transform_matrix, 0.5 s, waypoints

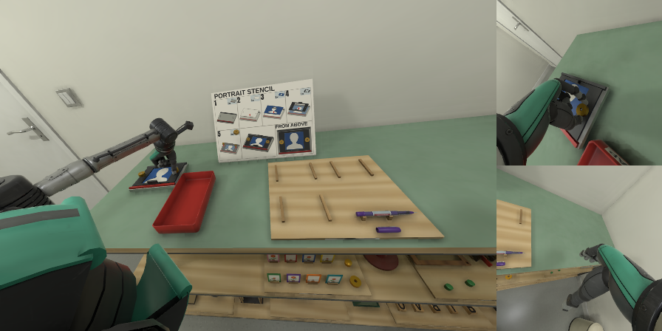R 532 -199 242, 0 0 -100, 100 0 0, 96, tips 15 -12 123, 21 106 124, 4 106 125, -13 107 122, -28 104 102. L 348 690 40, 0 0 -100, 8 -100 0, 4, tips 3 -33 124, 29 -58 125, 6 -45 69, -10 -42 61, -22 -41 56. Base. Head 41 26. Camera 167 60 408, 56 59 -58, 64 -76 -14
right matrix: 0.000 1.000 -0.002 0.532 1.000 0.000 0.000 -0.199 0.000 -0.002 -1.000 0.242; gripper: 0.096; thumb: 0.015 -0.012 0.123; index: 0.021 0.106 0.124; middle: 0.004 0.106 0.125; ring: -0.013 0.107 0.122; little: -0.028 0.104 0.102
left matrix: 0.997 0.083 -0.003 0.348 0.083 -0.997 0.003 0.690 -0.003 -0.003 -1.000 0.040; gripper: 0.004; thumb: 0.003 -0.033 0.124; index: 0.029 -0.058 0.125; middle: 0.006 -0.045 0.069; ring: -0.010 -0.042 0.061; little: -0.022 -0.041 0.056
base: 0.000 0.000 0.000
head: 0.715 0.460

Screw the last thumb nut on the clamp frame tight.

left matrix: 0.997 0.082 -0.003 0.348 0.082 -0.997 0.002 0.690 -0.003 -0.003 -1.000 0.040; gripper: 0.018; thumb: 0.015 -0.022 0.124; index: 0.017 -0.067 0.125; ring: -0.010 -0.042 0.060; little: -0.022 -0.041 0.055
head: 0.713 0.460
